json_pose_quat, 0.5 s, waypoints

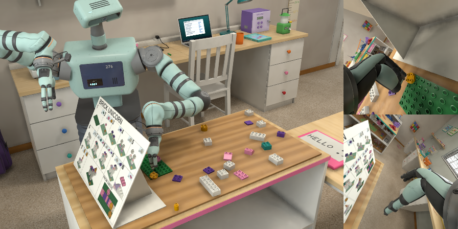R 516 -153 332, 3 0 -100, 100 0 3, 81, tips 13 -10 103, 18 89 104, 3 89 105. L 572 171 59, 2 -1 -100, -100 7 -2, 0, tips 18 -37 68, 14 -41 105, 5 -36 62. Base. Camera 1622 111 797, -89 12 -45, 15 99 -4
{"right": {"position": [0.516, -0.153, 0.332], "rotation": [0.010, 0.708, 0.706, 0.010], "gripper": 0.081, "thumb": [0.013, -0.010, 0.103], "index": [0.018, 0.089, 0.104], "middle": [0.003, 0.089, 0.105]}, "left": {"position": [0.572, 0.171, 0.059], "rotation": [0.002, -0.680, 0.733, -0.010], "gripper": 0.000, "thumb": [0.018, -0.037, 0.068], "index": [0.014, -0.041, 0.105], "middle": [0.005, -0.036, 0.062]}, "base": [0.000, 0.000, 0.000]}

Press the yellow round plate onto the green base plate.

{"left": {"position": [0.572, 0.170, 0.059], "gripper": 0.057, "thumb": [0.013, 0.008, 0.104], "index": [0.013, -0.088, 0.104]}}
